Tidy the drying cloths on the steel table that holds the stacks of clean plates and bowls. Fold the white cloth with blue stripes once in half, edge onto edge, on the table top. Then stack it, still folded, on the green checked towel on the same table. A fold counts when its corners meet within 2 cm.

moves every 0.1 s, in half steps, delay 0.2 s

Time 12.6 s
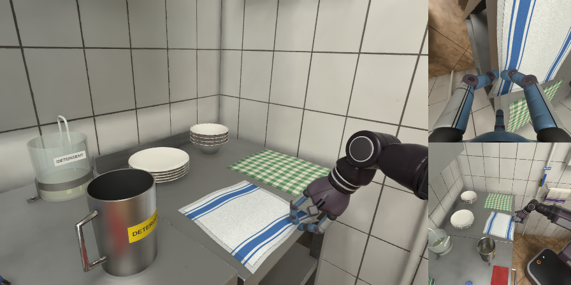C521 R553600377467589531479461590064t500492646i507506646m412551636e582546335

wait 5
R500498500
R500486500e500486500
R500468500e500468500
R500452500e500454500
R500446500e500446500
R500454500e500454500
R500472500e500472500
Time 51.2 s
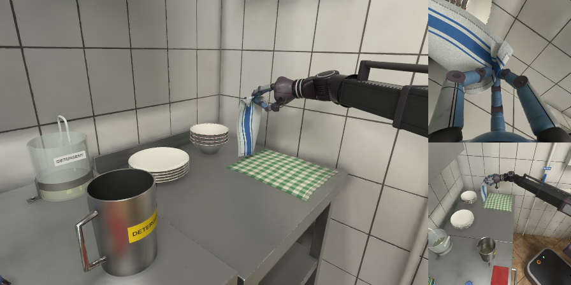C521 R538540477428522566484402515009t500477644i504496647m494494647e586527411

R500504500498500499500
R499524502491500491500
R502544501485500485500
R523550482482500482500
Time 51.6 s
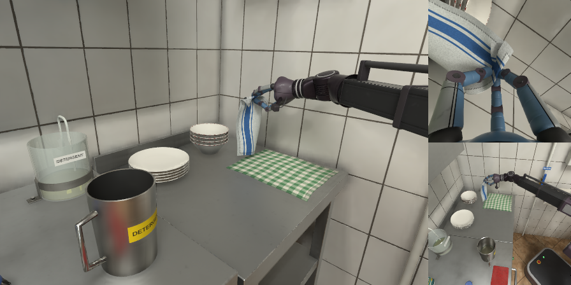C521 R538540477428522566484403515009t500477644i504496647m494494647e586527411

R545548460482500482500
R562542442484500483500
R566540437485500485500
R555540445485500485500t500505498
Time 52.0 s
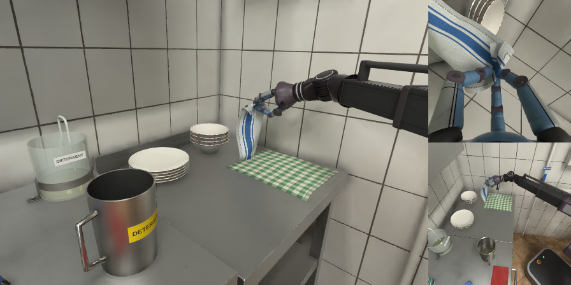C521 R541548475431534564475406523009t500476644i504496647m494494647e587527411

R546540454485500485500
R539540464486500484500
R535540466484500483500
R532544469482500482500
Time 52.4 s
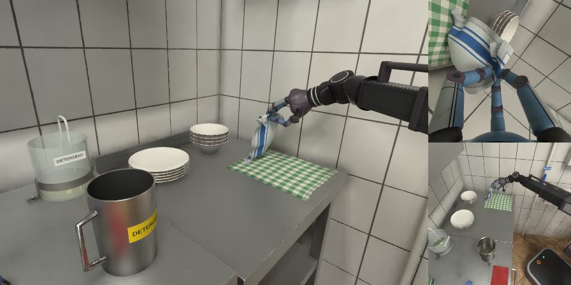C521 R551554465434545561467411531009t500477644i504496647m494494647e594527403

R530546473481500481500
R527548474480500478500
R526546475481500479500
R518532482485500485500
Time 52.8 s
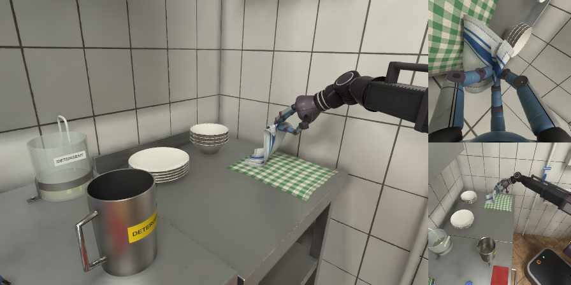C521 R556561460439557556458418538009t500477644i504496647m494494647e597527401

hold
R504508497
hold
hold
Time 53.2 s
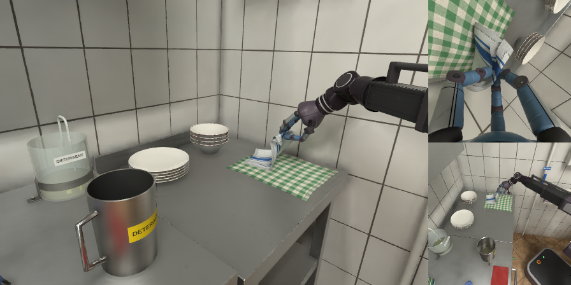C521 R560568457445567550451425545009t500477644i504496647m494494647e597527401

hold
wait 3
R513514497495496493500
R526526493489494486500
R538536492483490480500
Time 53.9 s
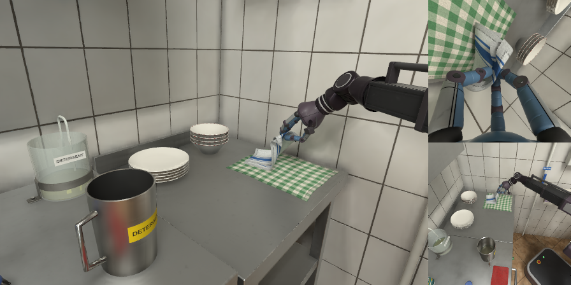C521 R560568456446568549450427546009t500477644i504496647m494494647e597527401

R541540490482490477500
R540542492479490476500
R537544494476490472500
R535544498475490469500
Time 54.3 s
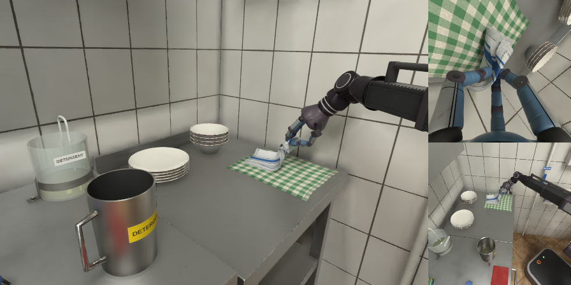C521 R566574455451577541441436549009t500477644i504496647m494494647e599527404

R532542499475490467500
R526540498473492466500
R521536499472494463500
R515532501472496463500
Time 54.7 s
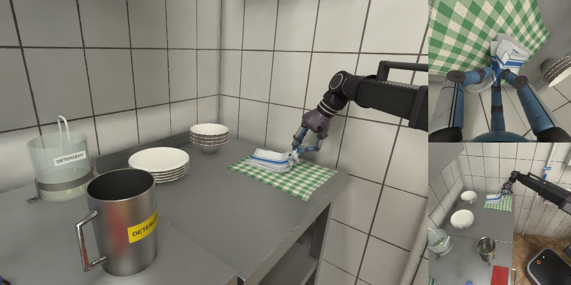C521 R573582454466590526427457553009t500477644i504496647m494494647e597527413

R511526501473496461500
R509520500473496461500
R509514500474496464500
R509508500480496474500
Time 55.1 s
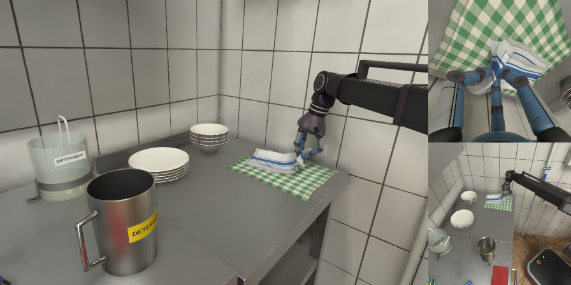C521 R576587454486598511419482555009t500477644i504496647m494494647e588527422

R504502500
hold
R500500500499500497500
hold
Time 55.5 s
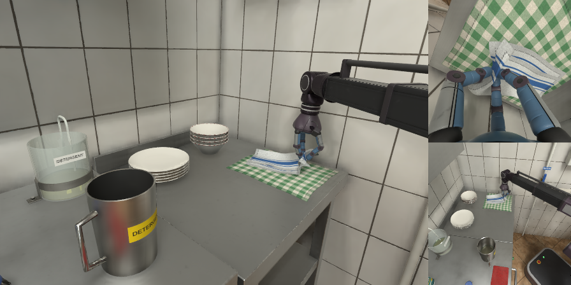C521 R577588453497600502416496555009t500477644i504496647m494494647e583527427

hold
hold
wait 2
R497498501509502514500
R494494503518502525500
